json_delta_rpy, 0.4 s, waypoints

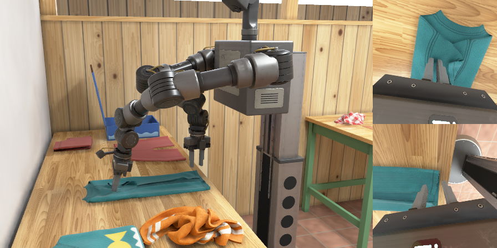R 245 -69 58, 3 3 -100, -96 -26 -4, 37. L 607 34 34, 25 -5 -97, -2 -100 5, 9. Base. Camera 675 1298 590, -26 -93 -24, -96 27 0

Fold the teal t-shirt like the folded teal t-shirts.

{"right": {"position": {"x": 14.6, "y": -10.9, "z": -3.5}, "rotation": {"roll": -1.3, "pitch": 1.5, "yaw": -11.1}}, "left": {"position": {"x": -0.5, "y": -37.6, "z": -7.5}, "rotation": {"roll": -2.1, "pitch": -0.5, "yaw": 0.0}, "grip": 0.05}}
